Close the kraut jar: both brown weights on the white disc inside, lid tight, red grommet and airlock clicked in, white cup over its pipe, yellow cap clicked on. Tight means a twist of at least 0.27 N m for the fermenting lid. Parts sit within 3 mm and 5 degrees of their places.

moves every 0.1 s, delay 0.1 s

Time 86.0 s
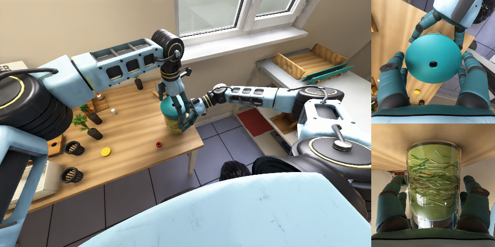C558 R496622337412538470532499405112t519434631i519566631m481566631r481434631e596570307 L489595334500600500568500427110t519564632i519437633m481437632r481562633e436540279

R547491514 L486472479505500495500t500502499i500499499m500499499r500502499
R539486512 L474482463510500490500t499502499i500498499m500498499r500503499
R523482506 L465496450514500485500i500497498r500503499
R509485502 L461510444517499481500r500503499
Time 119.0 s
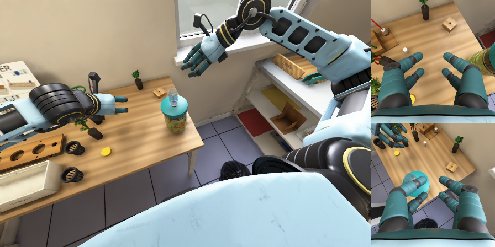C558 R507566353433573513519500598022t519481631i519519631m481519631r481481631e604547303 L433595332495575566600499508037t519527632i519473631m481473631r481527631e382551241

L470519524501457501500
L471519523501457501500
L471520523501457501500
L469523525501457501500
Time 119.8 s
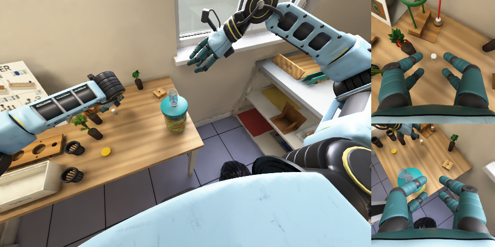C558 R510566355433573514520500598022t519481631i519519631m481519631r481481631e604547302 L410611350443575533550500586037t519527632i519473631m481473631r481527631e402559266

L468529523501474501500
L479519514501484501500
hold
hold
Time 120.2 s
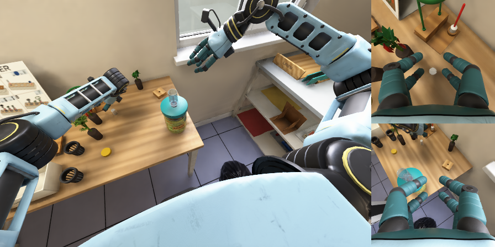C558 R510566355433573514520500598022t519481631i519519631m481519631r481481631e604547302 L401619356436575519529500596037t519527632i519473631m481473631r481527631e415563273

hold
hold
R499500499
hold
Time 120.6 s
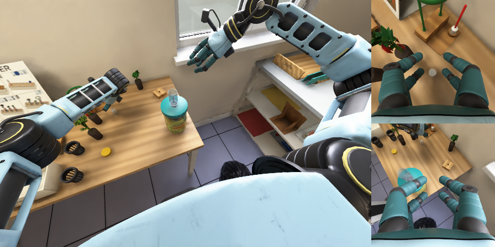C558 R510566355433573514520500598022t519481631i519519631m481519631r481481631e604547302 L401619356436574519529500596037t519527632i519473631m481473631r481527631e415563273

hold
R499499498
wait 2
L500511497501499500500
L500521496
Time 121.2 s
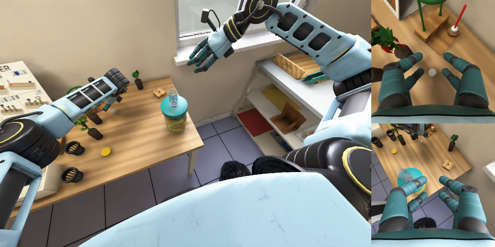C558 R509566355433573514520500598022t519481631i519519631m481519631r481481631e604547302 L401619356436574519529500596037t519527632i519473631m481473631r481527631e415563273

L501526496
L500523497
L500517498500500500500
L500511498
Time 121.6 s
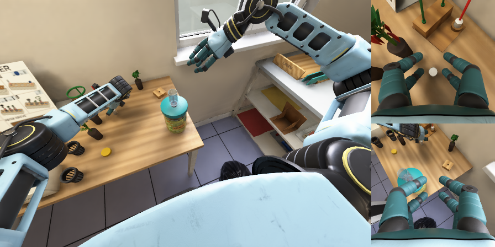C558 R509566355433573514520500598022t519481631i519519631m481519631r481481631e604547302 L402627355436574519528500596037t519527632i519473631m481473631r481527631e417567273

L500506498
hold
hold
hold
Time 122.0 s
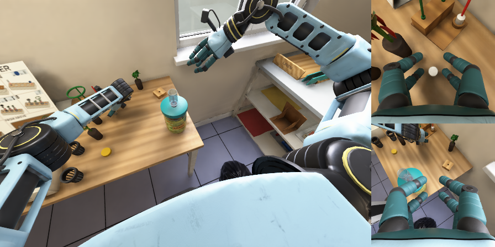C558 R509566355433573514520500598022t519481631i519519631m481519631r481481631e604547302 L402629355436574519528500596037t519527632i519473631m481473631r481527631e418568273

hold
hold
L499499498
hold
hold
L499499498
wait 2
Lt500487500i500511500m500512500r500488500
hold
Lt500488499i500512500m500512500r500487500
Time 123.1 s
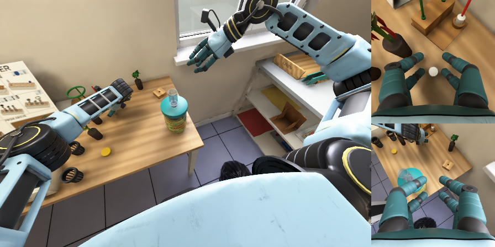C558 R509566355433573514520500598022t519481631i519519631m481519631r481481631e604547302 L401629355436574519528500596022t519518632i519480631m481480631r481520631e418568273

L500499498499501500500i500505500m500505500r500494500
Li500505500m500500499r500499499
Lt500497499i500503499m500506498r500494498
L499499498500500500500t500495498i500507497m500511496r500489496
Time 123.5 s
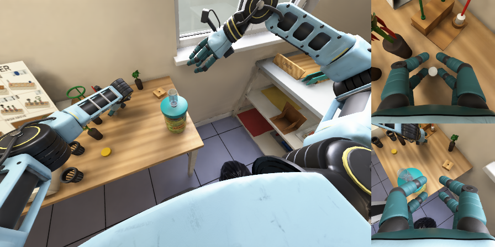C558 R509566355433573514520500598022t519481631i519519631m481519631r481481631e604547302 L402629355436574519529501596010t519512631i519486631m481482631r481517632e418568273

Lt500492497i500510495m500515494r500485494
hold
Li500505498m500514495
Lt500499499i500502499m500513495r500487495
hold
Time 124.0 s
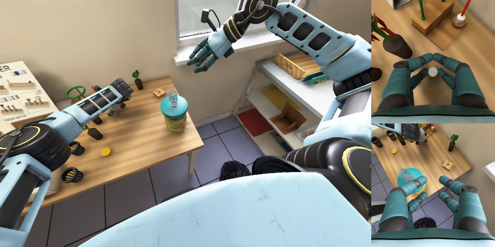C558 R509566355433573514520500598022t519481631i519519631m481519631r481481631e604547302 L401629355436574519529501596000t519507628i519493628m481484631r481515631e418568273

Li500501500m500512496
Lt500499500i500502499m500513495
L501493498i500503499m500514495r500486495
L502482498500502500500
L505467497501506500500
L509454495500511500500i500502499m500513495r500487495
R499499498 L515442492500517500500i500501500m500512496r500488496
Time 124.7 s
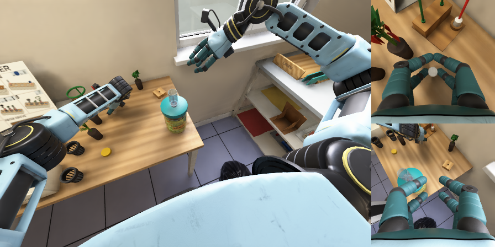C558 R509566355433573513520500598022t519481631i519519631m481519631r481481631e604547302 L403623355436574521532500595000t519507629i519493628m481484631r481515631e412564271

L520433491500522500500t500499500
L527429489500527500500i500501500m500511496r500489496
L534430487500532500500t500500499i500500499
L541435485500536500500t500506502i500495503m500504500r500497500
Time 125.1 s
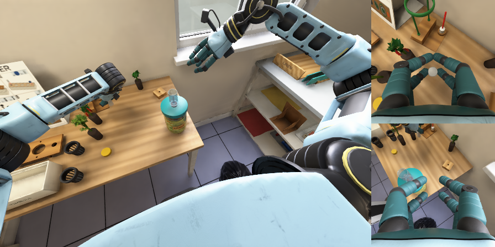C558 R509566355433573513520500598022t519481631i519519631m481519631r481481631e604547302 L412599352446574540559500581000t519507629i519493628m481484631r481515631e401553265

L545443484500539500500m500505500r500496500
L549452483499540500500m500506500
L552459483499541500500m500507499r500494498
L554465483500541500500m500508499r500493498
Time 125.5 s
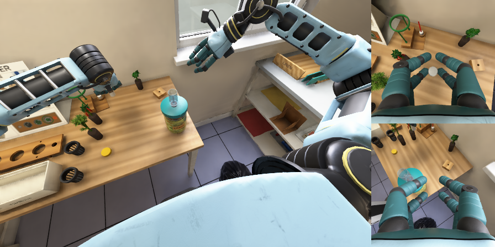C558 R509566355433573513520500598022t519481631i519519631m481519631r481481631e604547302 L426583349465574557585500552008t519512631i519488631m481484632r481517633e394546259

L556468483500541500500m500508497r500492497
L559472482500541499500m500509497r500491497
L563474481500541499500
L568477480500540499500m500510497r500490497
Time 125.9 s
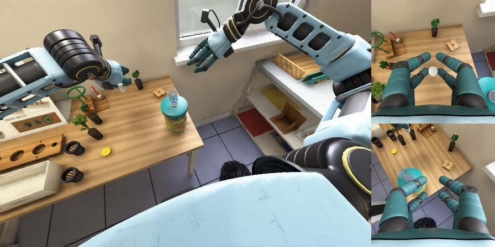C558 R509566355433573514520500598022t519481631i519519631m481519631r481481631e604547303 L448572343497574567600501503008t519513631i519488631m481484633r481516632e392544256

L572479479500538499500m500510496r500489496
L573483480500534499500m500511496
L572487480500529499500m500512495r500488496
L565491482500524499500
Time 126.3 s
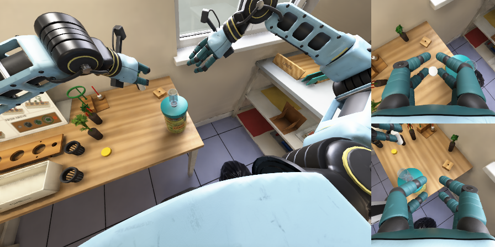C558 R509566355433573514520500598022t519481631i519519631m481519631r481481631e604547303 L471567336523574563594501465008t519513631i519488631m481484632r481516632e396542261

L556494484500519499500m500513495r500487495
L541497488500513499500m500513495r500486495
L524498492500508499500
Lm500514494r500485494
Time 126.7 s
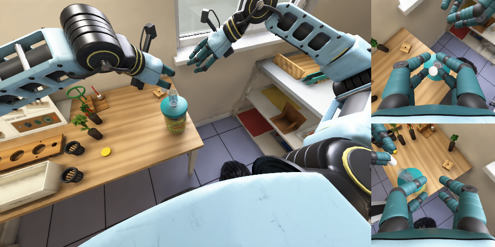C558 R509566355433573514520500598022t519481631i519519631m481519631r481481631e604547302 L487565332534574558586500449008t519513631i519488631m481485632r481516632e402542266

hold
Lm500515493r500484493
L500499498500500500500r500483493
Lm500516493
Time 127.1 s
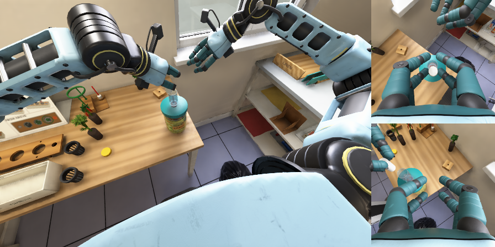C558 R509566355433573514520500598022t519481631i519519631m481519631r481481631e604547303 L488565332535574557585500448008t519513631i519488631m481484632r481515632e403542266

L500500499m500517493r500483493
L502502505r500482493
L504505511m500518493
L506507513r500481492
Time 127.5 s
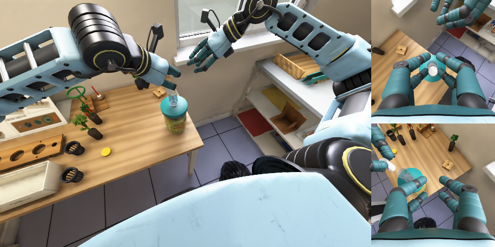C558 R509566355433573514520500598022t519481631i519519631m481519631r481481631e604547303 L488565333535574557585500448008t519513631i519488631m481484632r481515632e404542267

L505508512m500519492
L503509507
L501510502m500520492r500480492
L500511499
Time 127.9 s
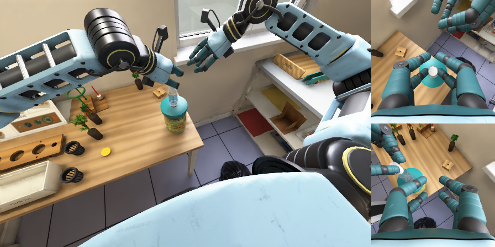C558 R509566355433573514520500598022t519481631i519519631m481519631r481481631e604547302 L490568337535574557585500448008t519513631i519488631m481484632r481515632e405543268

L499511498m500521491r500479491
L499512498m500522491
L499511499r500478491
L499508499m500523490r500478490
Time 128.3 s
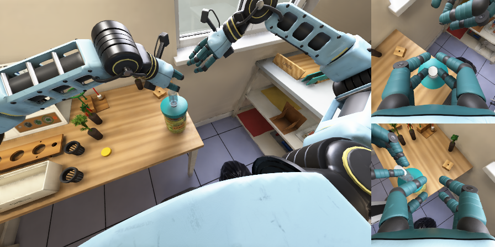C558 R509566355433573514520500598022t519481631i519519631m481519631r481481631e604547303 L490572337535574557585500448008t519513631i519488631m481484632r481515632e405545269

hold
L500501498m500524490r500477490
L500500498
Lm500524489r500476489
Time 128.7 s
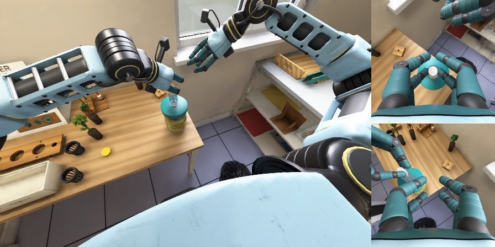C558 R509566355433573514520500598022t519481631i519519631m481519631r481481631e604547302 L490574337535574557585500448008t519513631i519488631m481485632r481515632e405546269

Lm500525489
Lm500525488
Lm500526488r500475488
L499499498
L499499497m500526487r500474487
Lm500527487
L499500497m500527486r500473487
hold
